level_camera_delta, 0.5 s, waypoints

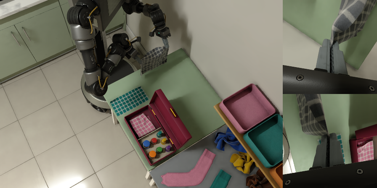R 40 1505 889, 55 81 -20, 48 -50 -72, 3. L 216 1505 1008, 36 81 -47, -44 59 68, 3. Base. Camera 1753, 3 91 40, 100 -3 0

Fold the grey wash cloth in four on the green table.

R500504500499501500497 L501503499500501501502 B500500500
